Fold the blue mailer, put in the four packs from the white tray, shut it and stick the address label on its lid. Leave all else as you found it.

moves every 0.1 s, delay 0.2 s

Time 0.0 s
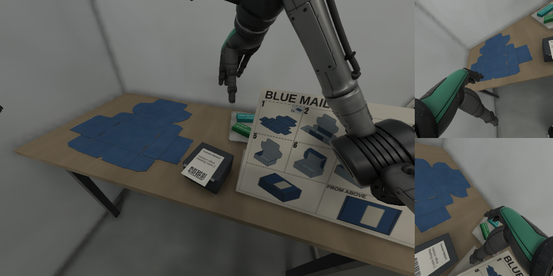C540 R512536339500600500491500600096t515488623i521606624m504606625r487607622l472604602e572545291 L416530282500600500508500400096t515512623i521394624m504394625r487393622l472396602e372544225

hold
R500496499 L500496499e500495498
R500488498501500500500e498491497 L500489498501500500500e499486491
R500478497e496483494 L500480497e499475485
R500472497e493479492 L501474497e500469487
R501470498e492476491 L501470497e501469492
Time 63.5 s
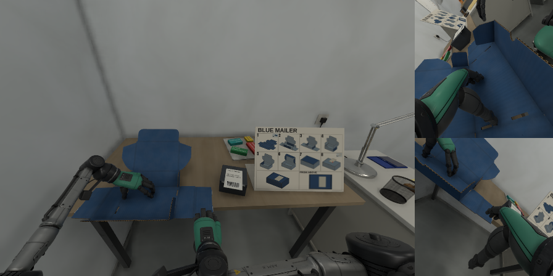C530 R494629306497597524491476597096t516474616i522619616m504617618r487617615l473613596e583589277 L424635349501599512401503489096t514512623i521397625m504396624r487395621l473399604e411592263

Rl499504496
hold
hold
R504524499502499500500t500497496i499504496m500504497r500504497l499504496
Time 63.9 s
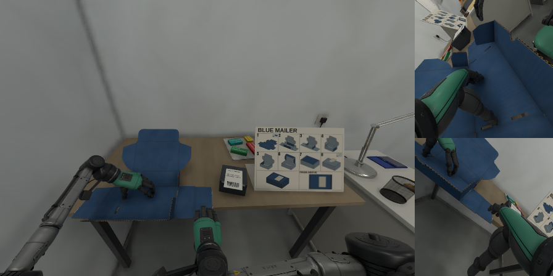C530 R495630306497597524491475597096t515469612i522624612m504625613r487625610l471619590e583590278 L424635349501599512401503489096t514512623i521397625m504396624r487395621l473399604e411592263

R509547496504497501500t500497497i499503497m500503498r500503497l499503497
R512561495505497501500t500495495i500505495m500505496r500505495l499504495e512509482
R510556501504498501500l499503496e506507488
R505540512502499500500
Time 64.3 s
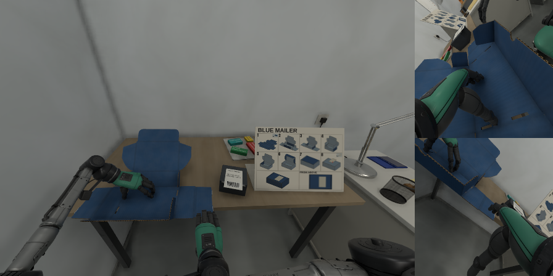C530 R497641305496596528489472595096t515466609i521627609m504628611r487628607l470622587e587592273 L424635349501599512401503489096t514512623i521397625m504396624r487395621l473399604e411592263

R501521521
R497502525
R495492523500502501500
R491481518501505505500
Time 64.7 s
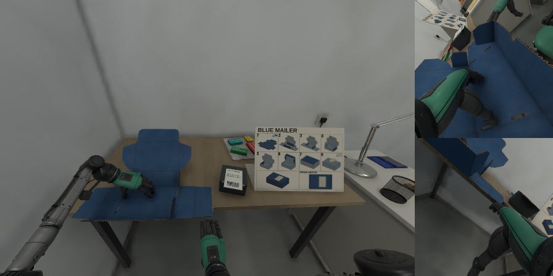C530 R499654310495595531488469594096t515464606i521630607m504630609r487630604l470624585e586593272 L424635349501599512401503489096t514512623i521397625m504396624r487395621l473399604e411592263

R486474514502509509500t500503503i500497503m500497503r500498503l500499501e491501506
R481471513502512512500t500503502i500499501m500499500r500497504e486503506
R477472514501513513500t500509506i500495503m500497501r500494506l501497504
R476473516499512513500t500518510i499491505m500495501r500494505l501498503
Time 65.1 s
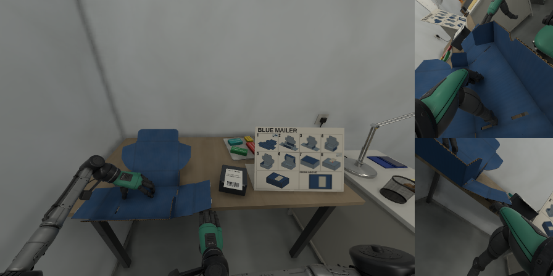C530 R495646316490594533498466594096t515465608i521628608m504628611r487630605l470622587e582593274 L424635350501599513401503489096t514511623i520396625m502396624r487395621l473399604e411592263

R476474516498511513500t500520511i500490506m500493503
R478473517497509512500t501522510i500489505m500493503
R480473515497507511500t501517507i501492503m500494503r500498501l500499501
R481477508502506509500t501515506i500493503m500495503r500497502l500499501e482501507
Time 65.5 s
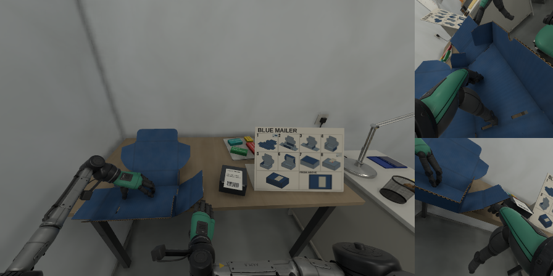C530 R485635321479591536520468593096t515483618i520617615m504622612r487623611l471618591e575596276 L424635350501599513401502488096t515511623i520396625m501396624r487395621l473399604e411592263

R481482501507509506500l500499501
R481488499508513501500t500510502i500496503m500496503r500497503l500498502
R481492501506516498500t500509500i501495503m500495503r500495503l500497503
R481494504504518496500t500511500i501493504m500494504r500494504l500495504
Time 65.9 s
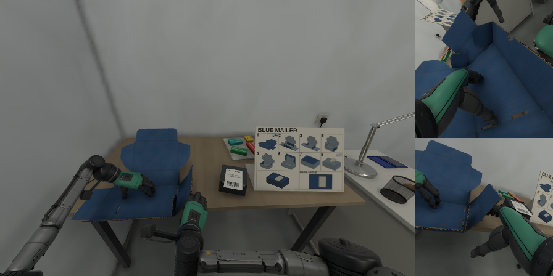C530 R478626323473586542534467588096t516500625i520609618m504616615r487621613l472616593e565597277 L423635350501599513401502488096t515511623i520396625m501396624r487395621l473399604e411592263

R481494507502518496500t500509500i501492504m500493505r500493504l500494505
R481491513499512496500t500508500i500492504m500493504r500494504l500495504
R482489519497504497500t500516499i500484505m500485506r500493504l500494504
R486489524496494498500t501518500i500484505m500487505r500489503l500491506e494488512
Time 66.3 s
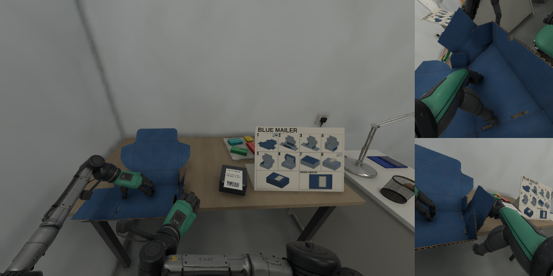C530 R472623325488585551552462576078t516513626i520602622m504609621r487614618l472611598e547599277 L424635350501599513401502488096t515511623i520396625m501396624r487395621l473399604e411592263

R491491523497487499500t502522496i500478502m500479502r500488502l500491506e511488513
R496495516498488500500t501508498i501488500m500486500r500486501l501489506
Rt501495499i501499499m500494499r500486500l501488505
R498500504t504506497i501494498m500488499r500484500l501486504
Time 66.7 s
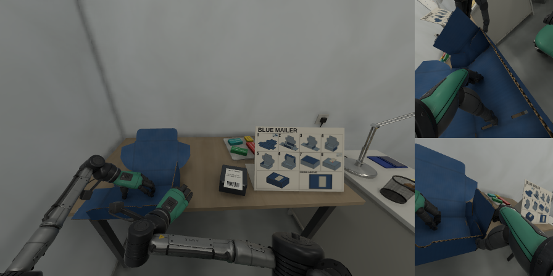C530 R467618332486587546544464582045t513526625i520581627m504590626r487601621l472601604e547595281 L424635350501599513401502488096t515511623i520396625m501396624r487395621l473399604e411592263

R498500503t503505498m500488499r500483500l500484502
Rt503503499m500489500r500483500l500484501
Rt503502499i501496499r500487500l500488500
Rt503502500
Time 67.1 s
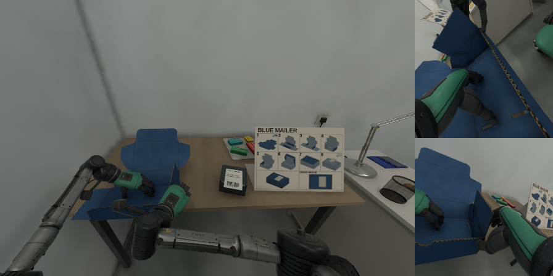C530 R467618333484588546542464583040t514522624i520578626m504576624r487581622l473582609e548595281 L424635350501599513401502488096t515511623i520396625m501396624r487395621l473399604e411592263

Rt503504500i500496500
R498501501l500499500
Rt502503500i500498500
Rt500500499i500500499
Rt500499500i500501500m500501500r500501500l500501500
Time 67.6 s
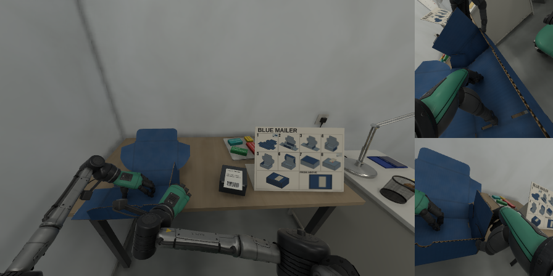C530 R467618333484587546542464583041t514520624i520578625m504574625r487571621l473573609e548595281 L424635350501599513401502488096t515511623i520396625m501396624r487395621l473399604e411592263

Rt500498500i500502500m500502500r500503500l500503500
Rt500497500i501503500m500503500r500504500l500504500
Ri501503500m500503500r500504500l500504500
Rt501491500i501508500m500509500r500510500l500511500
Rt502484500i501515499m500514500r500515500l500516499
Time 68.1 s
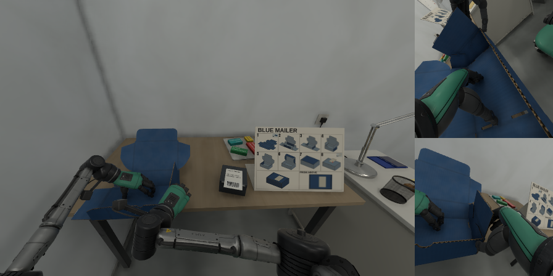C530 R467618333484587546542464583046t513517624i520581625m504577625r487575621l473576609e548595281 L424635350501599513401502488096t515511623i520396625m501396624r487395621l473399604e411592263

Rt503476499i501521498m500517500r500518500l500518497
Rt503474498i501522497m500516500r500516500l500513496
Rt501489499i501516497r500511500l500507497
Rt499500501r500506500l500504498
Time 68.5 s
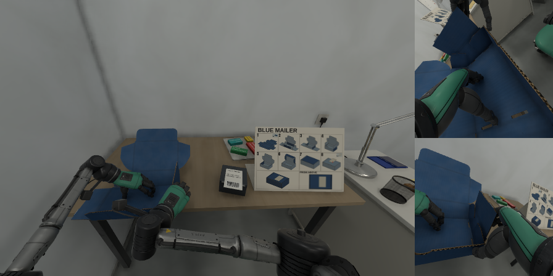C530 R467618333484587546542464583090t516494624i521602624m504594625r487594622l472596607e548595281 L424635350501599513401502488096t515511623i520396625m501396624r487395621l473399604e411592263

R499502503499499499500i500501500
R499502507499496500500t499504501i500497502
R499501510499494500500i500494502
R501502512500493500500t500508501i500497501m500497500r500499500l500501500
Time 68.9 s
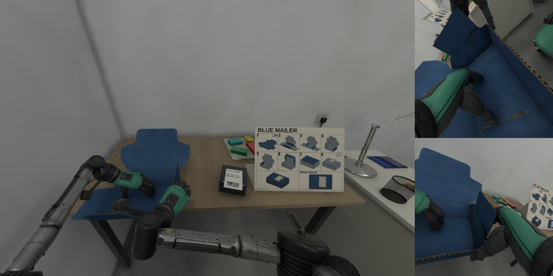C530 R467618333483588545541465584096t515493624i521609623m504599625r487599622l473598606e549594282 L424635350501599513401502488096t515511623i520396625m501396624r487395621l473399604e411592263

R500502510500494500500t501519503i499492502m500494501
Rt501530502i499489502m500492500
Rt500523502i499491502
Rt500513499i500493502m500495499r500497500l500498501
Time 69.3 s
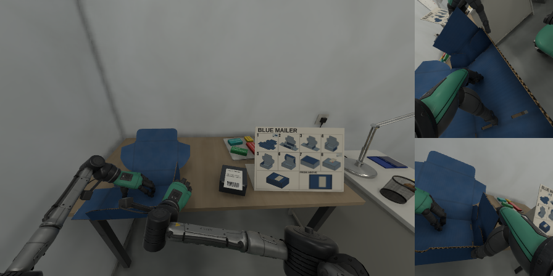C530 R467618336479588543534465587077t516505626i520601625m504594626r487599622l473598605e552594282 L424635350501599513401502488096t515511623i520396625m501396624r487395621l473399604e411592263

Rt500504499i501499501m500498500r500495500l500496502
R500501504500500500500t500499499i501500501m500500501
R501502498503498500500t500497500i501503500m500503501r500499500l500499500
R502503491506497500500t500491499i501504499m500508500r500505500l500504498
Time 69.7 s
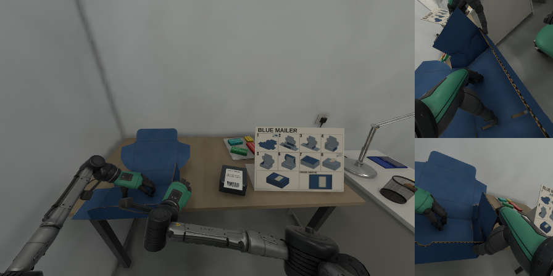C530 R467618336479588543534465587072t515507626i520598626m504590625r487594622l473595607e553594282 L424635350501599513401502488096t515511623i520396625m501396624r487395621l473399604e411592263

R503505485509496501500t500486499i500504499m500511500r500508500l499507497
R502506483509495501500t500487498m500510499r500508500l499507497
R503507483510495501500i500503499l499506497e514503496
R503506484509495501500m500502500
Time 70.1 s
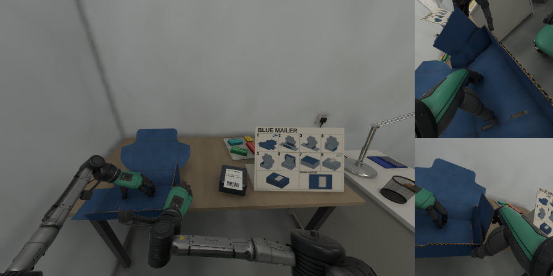C530 R468619331476582551530456585093t515494624i520602625m504601626r487601622l472599605e557596280 L424635350501599513401502488096t515511623i520396625m501396624r487395621l473399604e411592263

R502505490506497501500i501501500
hold
hold
hold
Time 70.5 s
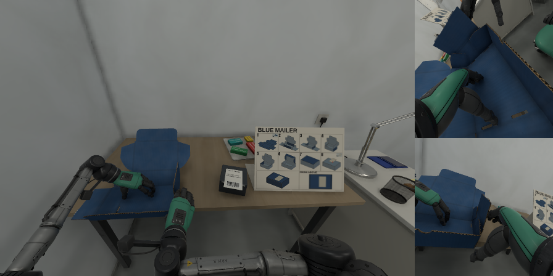C530 R470620326472577558527449581096t515491624i521603625m504603625r487603622l472601604e561596279 L424635350501599513401502488096t515511623i520396625m501396624r487395621l473399604e411592263

Rt500505501i500496500m500496500r500496500l500497502
Ri500495501
Ri500495501m500496500r500496500
Rt500506501m500499500r500498500
Rt500515502i500491502m500497500
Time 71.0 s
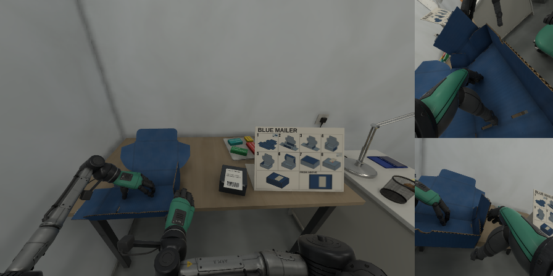C530 R470620326472577558527449582090t515495625i520601625m504599625r487600622l472598605e561596279 L424635350501599513401502488096t515511623i520396625m501396624r487395621l473399604e411592263

Rt501525501i500487502m500495500r500499500
Rt501522500i500487501m500495500
Rt500488498i501503499m500501500
Ri501508498
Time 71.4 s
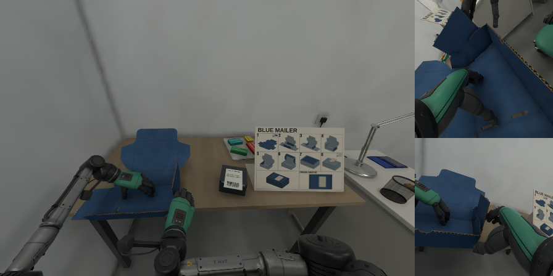C530 R470620326472577558527449582061t516517626i520590627m504595625r487598622l472598605e561596279 L424635350501599513401502488096t515511623i520396625m501396624r487395621l473399604e411592263

Ri501511498
Ri501507498
hold
hold
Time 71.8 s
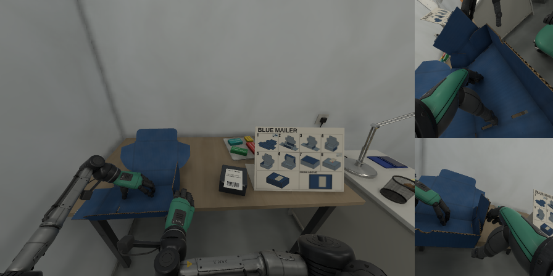C530 R469620326472577557527449582086t515497624i521599625m504597625r487598622l472598605e561596279 L424635350501599513401502488096t515511623i520396625m501396624r487395621l473399604e411592263

R496498513494504499500i501500500
R494494524488508498500i501499500
R492493529486507498500i501498501
R493496526488502499500i501498501e488491509
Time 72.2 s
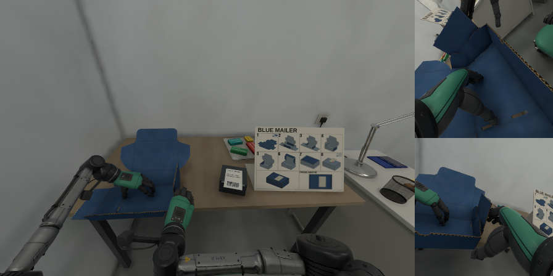C530 R469619330476581553531455584088t515496624i521601624m504597625r487598622l472598606e557596280 L423635350501599513401502488096t515511623i520396625m501396624r487395621l473399604e411592263

R494498520494493501500i501498501
R494499514499485503500
R495500508501481505500i500498500
R495501506500481507500t502503501
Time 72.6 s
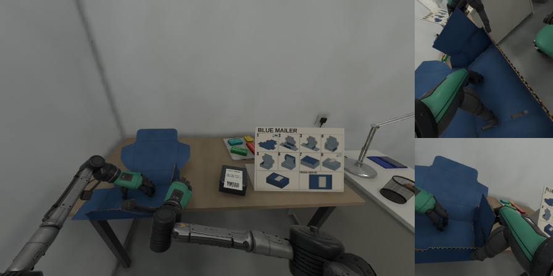C530 R466618337472586543525464590089t514494624i521598625m504597625r487598622l472598606e558593283 L424635350501599513401502488096t515511623i520396625m501396624r487395621l473399604e411592263

R494503506497483507500
R494505507493485506500t502505501e520491503
R494509506494490504500t502506501i503500500
R496512505496495502500t502506501i504499501
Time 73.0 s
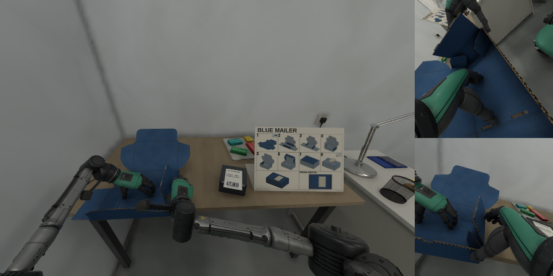C530 R464618338456584532507468594090t514493624i519598625m504597625r487598622l472598606e567591283 L423635350501599513401502488096t514511623i520396625m501396624r487395621l473399604e411592263

R497511503t502508502
R497510503i503498501
Rt501508502
Rt501508501m499499500
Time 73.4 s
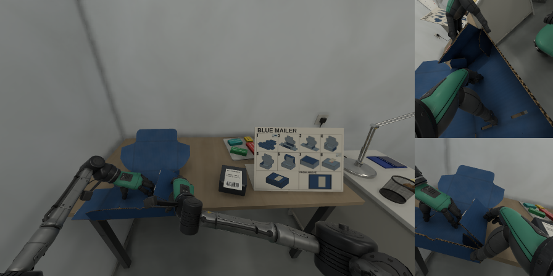C530 R464619339453583529505470595090t516494624i521599625m505598625r487598622l472598606e569591283 L423635350501599513401502488096t514511623i520396625m501396624r487395621l473399604e411592263

Rt501509501i502497501
R497509503m498498501
R499509503t500509501i502496501
R500509503
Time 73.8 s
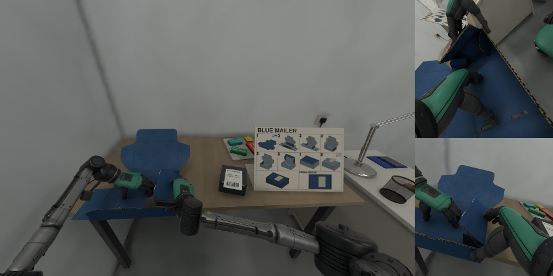C530 R464620339453583529505470595089t516495624i521599625m505599625r487598622l472598606e569591283 L423635350501599513401502488096t514511623i520396625m501396624r487395621l473399604e411592263

R501509503t500509502
R501509503i500495501m500497501 L498517497
R500509503498499499500t498509501i500494501
Rt496509501i499494501m500497500
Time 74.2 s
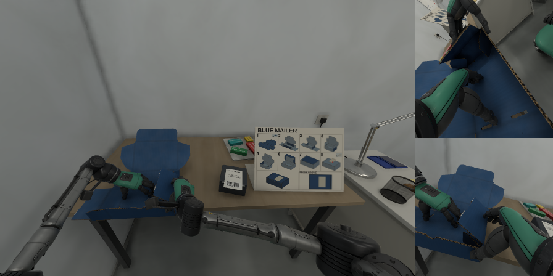C530 R465620339453583529504470595088t518496625i523599625m503599626r487598622l472598606e570591283 L424635350501599513401502488096t514511623i520396625m501396624r487395621l473399604e411592263

Rt497506501i498495501m501499500r500496500l500498501
Rt497509501i498494501m501498500r500495500l500496502
Rt497511501i498493501
L499503503500500500500
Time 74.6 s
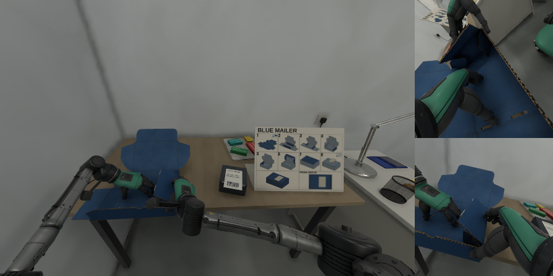C530 R465620339452583528504470595088t518496625i523600625m503599625r487595622l472597606e570591283 L424635350501599513401502488096t514511623i520396625m501396624r487395621l473399604e411592263

Rm501497500
L499503502
hold
L499504500
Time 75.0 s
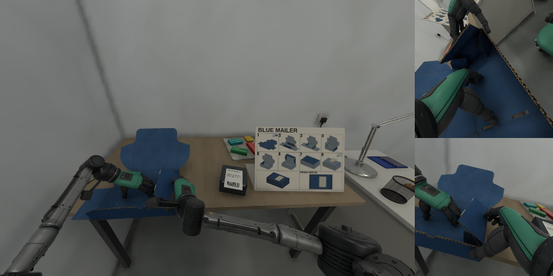C530 R465620338452583528504470595088t518497624i522600625m503599625r487593622l472594607e571591282 L424635350501599514401502487096t515511623i521396625m504396625r487395621l473399604e412593262

hold
L499501501500500500500
hold
hold
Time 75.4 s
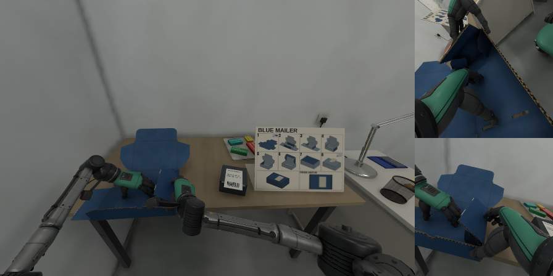C530 R465620338452583528504470595087t518497625i522600625m503599625r487593622l472594607e570591282 L424635350501599514401502488096t515511623i521396625m504396625r487395621l473399604e411593262

hold
hold
Rt497507501i499493501m501498500
Rt497504501i499494502 L500502501t500499500i500499500m500499500r500499500l499498499
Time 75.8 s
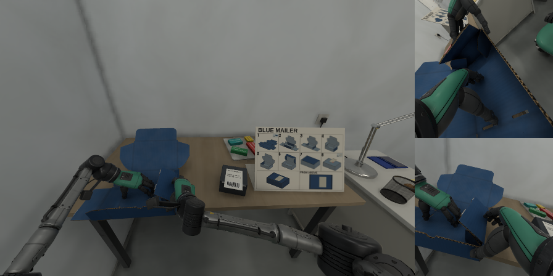C530 R465620338452583528504470595087t518498625i522600625m503599625r487593622l472594607e571591282 L424635350500599514401502487096t515511623i521396625m504396625r487395621l473399604e411593262

Rt497503500i499495501m501499500 Lt500501500i500498500m500498500l499497498
Rt497502500 Lr500498500
Rt498504500 Lt500501500m500498500
Rt498503501 Li500499500m500498500
Rt498502501 L500501500498500500500i500499500
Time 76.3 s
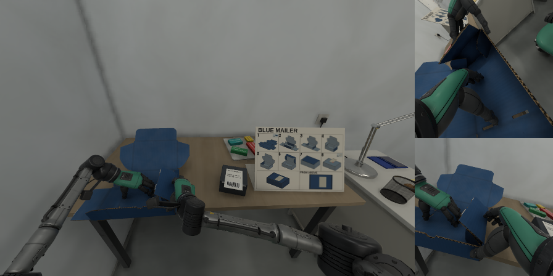C530 R465620339452583528504470595088t517497624i522601624m504599625r487593622l472594607e571591282 L424635350500599514401502488096t515512623i521395624m504395625r487393621l472398604e411593262

Ri499496501 L499498498496501500500
L497495497496500499500t500499500r500501500
Rt499506501i499494502m500498501 L493490499498495496500m500501500
Rt499510501i499491502m500497501 L490487501499489493500i500501500r500502500l500498499
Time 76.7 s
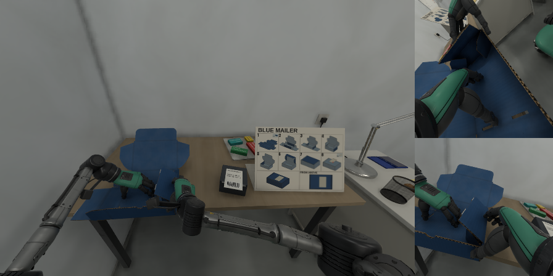C530 R465620339452583529504470595089t516496625i522601624m504599625r487593622l472594607e571591282 L424634349501599511401502488096t515512623i521394624m504393625r487393621l472399604e411592263

Rt499512501i499490502 L487486501499485490500i500502501m500502500
Rt499513501i499488502m500497500 L486488500498483489500t500499501m500502500r500502500
L485489500498482489500m500502500
Rt499508500i500489502r500499500 L485489501498482489500t500498501m500502500l500501500
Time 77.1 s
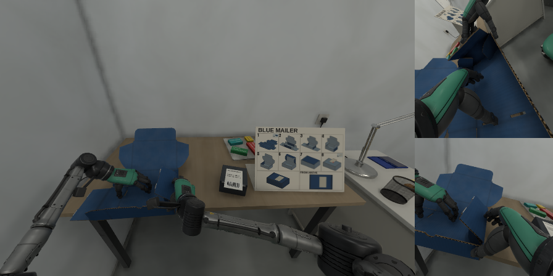C530 R465620339452583528504470595085t516500625i521602624m504598625r487593622l472594607e571591282 L420629349509599510404512473096t515511623i521395624m504395625r487395621l472397603e409593260

Rt499501500i500493501m500499500r500498500l501499501 L485490501499482489500t500494502i500501500r500501500
Rt499488498i501503499m500501500r500504500l500503499 L484491502499483489500t500498501i500502501l500498499
Rt499487499i501507499m500502500r500505500l500504498 L484494503499483489500m500501500r500501500l500502501
Ri501508499 L502501499500502501500i500502501m500499500r500502500l500499500
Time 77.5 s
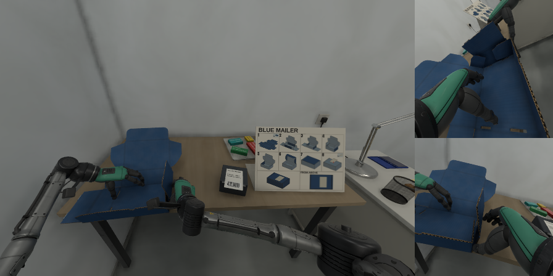C530 R465622338453584527504471596070t516508626i520591626m504595625r487592622l472593608e571591281 L414625349522597511417525450096t515508624i521397625m504397625r487396621l472398603e408595255

R500500500i500503500l500502499 Lt500496501i500504501m500501500l500503502
Ll500501501
hold
Ri500499500 Lm500501500
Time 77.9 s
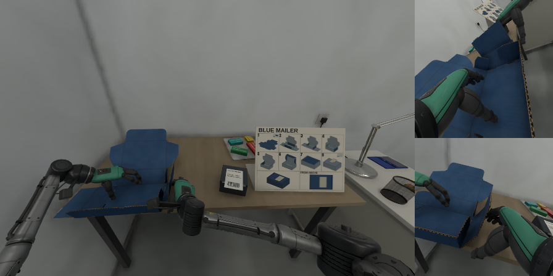C530 R465622338453584527503471596086t515496625i521598625m504597625r487597622l472598606e570591281 L414624349523597512418526449093t515506625i521400626m504397625r487398621l472398604e408595255

Rt500497500i500503500m500503500r500504500l500502499 Lt500503499i500498499m500502500
R501499499i500503500 L496499501500495498500
Rm500503500l500502499 L491498503499490494500m500501500
R501499498 L488497503499487492500
